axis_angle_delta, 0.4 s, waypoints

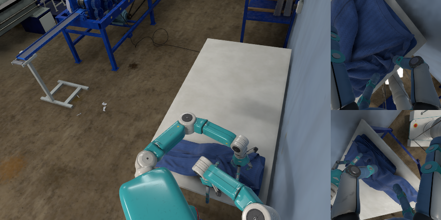R 298 77 317, 28 4 -96, -64 75 -16, 45, tips 0 -29 123, 93 0 111, 0 29 123, -96 0 109. L 516 137 181, 11 -11 -99, 65 -74 16, 39, tips 0 26 123, 96 0 108, 0 -26 123, -96 0 108. Base. Camera -13 -364 1425, 20 65 -74, 91 -40 -11

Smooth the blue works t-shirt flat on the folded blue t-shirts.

right gripper: 4.5; thumb: 0.0 0.0 0.0; index: 0.3 0.0 -0.3; middle: 0.0 0.1 -0.1; ring: 0.1 0.0 0.0
left position: -0.7 -2.6 -3.2; rotation: 0.64 0.76 -0.05 1.0; gripper: 3.9; index: -0.1 0.0 0.1; middle: 0.0 0.0 0.0; ring: 0.0 0.0 0.0
base: 0.0 0.0 0.0
